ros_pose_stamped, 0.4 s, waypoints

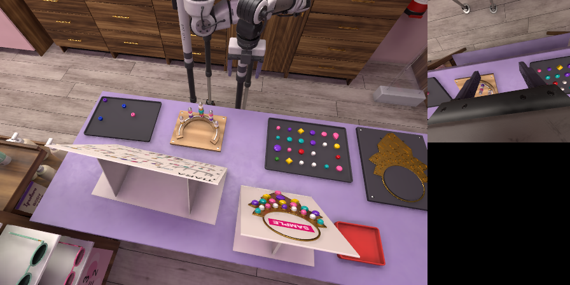R 437 234 159, 0 0 -100, -23 97 0, 84. Base. Camera 1027 354 714, -46 -19 -87, -35 93 -1
pose: {position: {x: 0.4374, y: 0.2339, z: 0.1591}, orientation: {x: 0.117, y: -0.993, z: -0.001, w: 0.002}}
gripper: {position: 0.0844}
base: {forward: 0.0000, left: 0.0000, turn_left: 0.000}

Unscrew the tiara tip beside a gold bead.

pose: {position: {x: 0.5092, y: 0.1735, z: 0.1655}, orientation: {x: 0.362, y: -0.932, z: 0.000, w: 0.001}}
gripper: {position: 0.0305}
